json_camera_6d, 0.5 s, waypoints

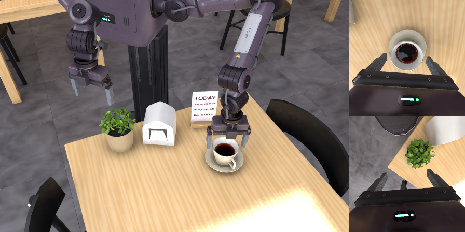R -261 -64 1084, -1 70 71, 93 27 -26, 110. L 178 97 1146, -1 70 71, 100 -3 4, 110. Camera 968, 0 -70 -71
{"right": {"position": [-0.261, -0.064, 1.084], "rotation": [0.369, -0.660, 0.654, 0.929, 0.266, -0.255], "gripper": 0.110}, "left": {"position": [0.178, 0.097, 1.146], "rotation": [-0.049, -0.709, 0.704, 0.999, -0.028, 0.042], "gripper": 0.110}}

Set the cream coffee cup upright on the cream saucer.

{"right": {"position": [-0.261, -0.065, 1.084], "rotation": [0.369, -0.659, 0.655, 0.930, 0.266, -0.256], "gripper": 0.110}, "left": {"position": [0.179, 0.024, 1.072], "rotation": [-0.049, -0.710, 0.702, 0.999, -0.027, 0.042], "gripper": 0.110}}
